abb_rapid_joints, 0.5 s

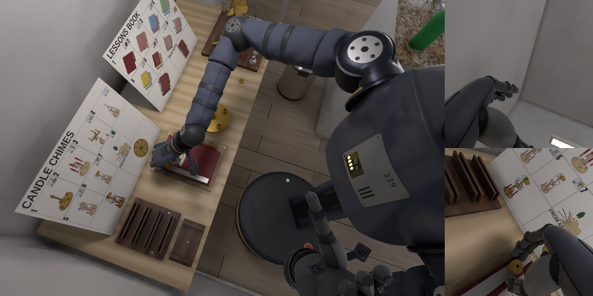R joints 62 48 -96 98 27 -50 74, 553 -219 52, -1 -1 -100, 100 5 -1, 30, tips 15 24 124, 23 70 125, 7 70 125, -10 40 66, -21 40 59. L joints 8 7 -24 140 15 25 51, 319 82 620, 16 -70 70, -3 -71 -70, 96, tips 15 12 123, 21 -106 124, 4 -106 125, -13 -107 122, -28 -104 102. Torso joints 791. Camera 462 65 898, -12 -35 -93, -98 20 6
T_ROB_R: MoveAbsJ [62.2,48.2,-96.5,97.6,27.4,-49.7,74.1], vmax, fine, tool0;
T_ROB_R: g_MoveTo 30.4;
T_ROB_R: Set_thumb [14.9,24.3,123.9];
T_ROB_R: Set_index [23.5,69.7,125.1];
T_ROB_R: Set_middle [6.6,69.8,125.1];
T_ROB_R: Set_ring [-10.0,40.3,65.7];
T_ROB_R: Set_little [-21.5,39.8,58.6];
T_ROB_L: MoveAbsJ [8.3,6.9,-23.5,140.3,14.5,24.6,50.9], vmax, fine, tool0;
T_ROB_L: g_MoveTo 96.0;
T_ROB_L: Set_thumb [15.1,12.0,123.1];
T_ROB_L: Set_index [21.1,-105.6,124.2];
T_ROB_L: Set_middle [4.0,-106.2,125.3];
T_ROB_L: Set_ring [-12.6,-106.9,121.5];
T_ROB_L: Set_little [-28.1,-104.4,102.2];
Set_torso [791.0];

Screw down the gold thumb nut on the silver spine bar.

T_ROB_R: MoveAbsJ [63.0,49.6,-97.5,96.8,29.6,-43.2,67.4], vmax, fine, tool0;
T_ROB_R: g_MoveTo 16.8;
T_ROB_R: Set_thumb [14.9,32.8,123.9];
T_ROB_R: Set_index [23.5,60.7,125.1];
T_ROB_R: Set_middle [6.6,60.8,125.1];
T_ROB_R: Set_ring [-10.0,40.1,65.1];
T_ROB_R: Set_little [-21.1,39.3,59.4];
T_ROB_L: MoveAbsJ [8.3,6.9,-23.6,140.3,14.5,24.5,50.8], vmax, fine, tool0;
